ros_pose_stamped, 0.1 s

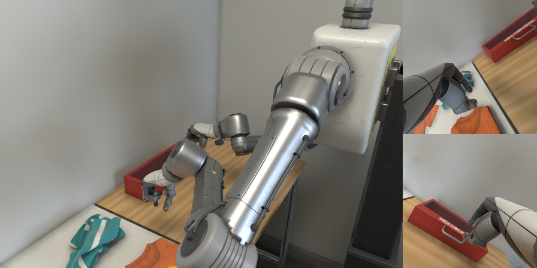R 557 -22 976, 42 1 -91, 91 1 42, 7, tips 16 34 134, 17 67 136, 7 47 80, -11 44 71. L 447 297 961, 0 -1 -100, -100 -1 0, 9, tips 16 -33 134, 16 -69 135, 7 -47 80, -11 -44 71. Base. Camera -85 913 1570, 49 -77 -42, -84 -54 1
right_pose: {position: {x: 0.5567, y: -0.0223, z: 0.9761}, orientation: {x: 0.688, y: 0.693, z: 0.156, w: 0.152}}
right_gripper: {position: 0.0069}
right_thumb: {thumb_x: 0.0158, thumb_y: 0.0337, thumb_z: 0.1342}
right_index: {index_x: 0.0167, index_y: 0.0669, index_z: 0.1356}
right_middle: {middle_x: 0.0065, middle_y: 0.0468, middle_z: 0.0801}
right_ring: {ring_x: -0.0107, ring_y: 0.0437, ring_z: 0.0711}
left_pose: {position: {x: 0.4467, y: 0.2972, z: 0.9610}, orientation: {x: 0.712, y: -0.702, z: 0.004, w: 0.001}}
left_gripper: {position: 0.0092}
left_thumb: {thumb_x: 0.0156, thumb_y: -0.0325, thumb_z: 0.1340}
left_index: {index_x: 0.0164, index_y: -0.0691, index_z: 0.1352}
left_middle: {middle_x: 0.0067, middle_y: -0.0467, middle_z: 0.0801}
left_ring: {ring_x: -0.0110, ring_y: -0.0437, ring_z: 0.0712}
base: {forward: 0.0000, left: 0.0000, turn_left: 0.000}

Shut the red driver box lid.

right_pose: {position: {x: 0.5528, y: -0.0221, z: 0.9843}, orientation: {x: 0.688, y: 0.693, z: 0.154, w: 0.153}}
right_gripper: {position: 0.0072}
right_thumb: {thumb_x: 0.0160, thumb_y: 0.0335, thumb_z: 0.1342}
right_index: {index_x: 0.0159, index_y: 0.0677, index_z: 0.1357}
right_middle: {middle_x: 0.0064, middle_y: 0.0467, middle_z: 0.0800}
right_ring: {ring_x: -0.0107, ring_y: 0.0439, ring_z: 0.0708}
left_pose: {position: {x: 0.4468, y: 0.2971, z: 0.9611}, orientation: {x: 0.712, y: -0.702, z: 0.004, w: 0.001}}
left_gripper: {position: 0.0088}
left_thumb: {thumb_x: 0.0159, thumb_y: -0.0323, thumb_z: 0.1341}
left_index: {index_x: 0.0162, index_y: -0.0689, index_z: 0.1351}
left_middle: {middle_x: 0.0066, middle_y: -0.0468, middle_z: 0.0804}
left_ring: {ring_x: -0.0110, ring_y: -0.0436, ring_z: 0.0713}
